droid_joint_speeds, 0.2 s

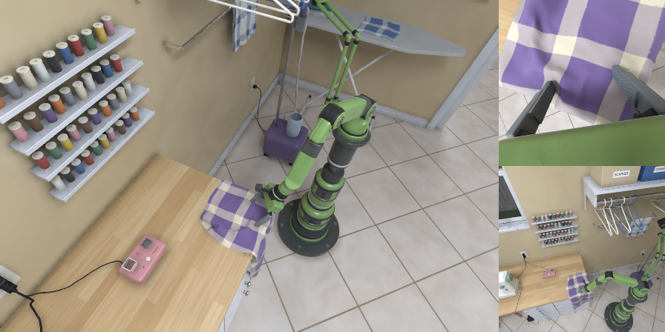R joints -26 61 95 -103 22 -53, 511 167 777, 52 -11 -85, -21 -98 0, 104. Camera 816 718 1866, -26 -56 -78, -94 35 6

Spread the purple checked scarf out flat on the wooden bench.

[0.11, 0.12, -0.34, 0.58, 0.01, -0.64, 0.00]
